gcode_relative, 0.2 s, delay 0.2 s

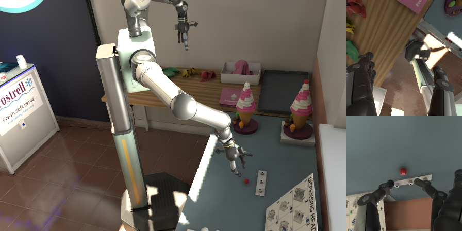R 471 -476 856, 34 -25 -91, 61 79 1, 44, tips 0 -32 145, 23 102 129, 0 30 147, -23 102 130. L 347 320 1244, 0 0 -100, 0 -100 0, 126, tips 0 76 145, 23 -74 147, 0 -74 147, -23 -74 147. Base. Camera 98 -1479 1902, 6 83 -55, 99 -13 -10

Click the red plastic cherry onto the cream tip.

T1 G91 G1 X9.6 Y-7.8 Z-24.7 A0.0 B0.0 C0.0 S33.1
T1 M100 (thumb) 0.0 0.0 -0.1
T1 M100 (index) 0.0 0.9 0.1
T1 M100 (middle) 0.0 0.3 -0.1
T2 G91 G1 X0.4 Y0.0 Z-0.1
